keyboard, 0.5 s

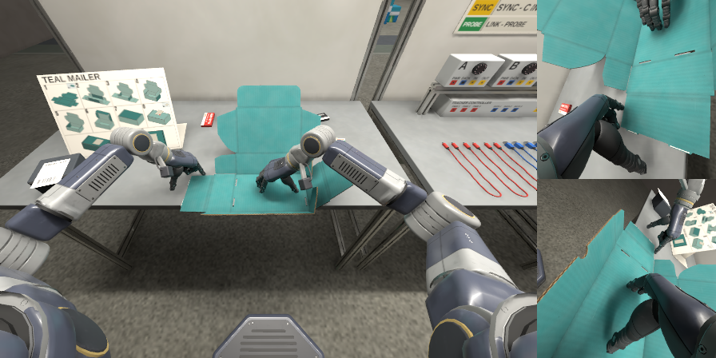R 32 517 406, 12 99 11, -99 11 13, 96, tips 15 -12 123, 21 104 125, 4 105 126, -13 106 122, -28 104 102. L -280 522 453, -18 98 -1, -71 -13 -69, 72, tips 15 12 123, 15 -105 124, 6 -44 75, -10 -40 66, -22 -39 60. Base. Head 0 49. Camera 1400, 0 75 66, 100 0 0

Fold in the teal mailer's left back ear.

R> d4 f11 w2 k6 q3 j8 x1 middle 0 1 -1 L> d11 r5 w55 k2 e17 l8 x1 index -2 -4 -1
